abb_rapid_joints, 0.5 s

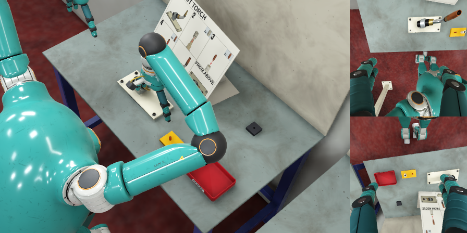R joints 125 53 -48 109 120 -115 5, 364 -78 1132, 0 0 -100, 0 100 0, 126, tips 0 -75 146, 12 74 147, -12 74 147. L joints 24 133 38 102 -38 107 -47, 330 291 1195, 0 0 -100, 0 -100 0, 126, tips 0 75 145, 12 -74 147, -12 -74 147. Torso joints 405. Base. Camera -87 -802 2233, 35 47 -81, 82 -57 2
T_ROB_R: MoveAbsJ [125.1,52.6,-47.6,108.8,120.3,-115.2,5.5], vmax, fine, tool0;
T_ROB_R: g_MoveTo 126.1;
T_ROB_R: Set_thumb [0.0,-74.9,145.6];
T_ROB_R: Set_index [11.5,73.6,146.7];
T_ROB_R: Set_middle [-11.5,73.6,146.7];
T_ROB_L: MoveAbsJ [24.4,133.4,37.7,102.3,-38.4,107.2,-47.3], vmax, fine, tool0;
T_ROB_L: g_MoveTo 126.1;
T_ROB_L: Set_thumb [0.0,75.1,145.4];
T_ROB_L: Set_index [11.5,-74.1,146.5];
T_ROB_L: Set_middle [-11.5,-74.1,146.5];
Set_torso [405.0];
Set_base [0.0,0.0,0.0];

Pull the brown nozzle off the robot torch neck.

T_ROB_R: MoveAbsJ [125.1,52.7,-47.4,109.0,120.5,-115.1,5.6], vmax, fine, tool0;
T_ROB_L: MoveAbsJ [24.6,133.4,37.8,102.5,-38.3,107.3,-47.0], vmax, fine, tool0;
Set_base [47.2,24.2,-0.1];
